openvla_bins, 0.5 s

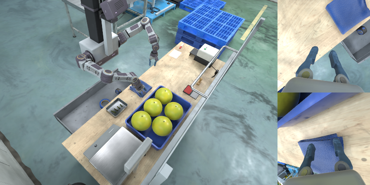R 40 -2 1440, 35 47 81, -63 76 -17, 48. L 131 -269 1491, -9 76 64, -99 -11 -2, 30. Base. Camera 2069, 7 -61 -79

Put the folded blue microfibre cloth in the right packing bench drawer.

87 116 113 128 128 128 171 128 128 128 128 128 128 105 128 128 128
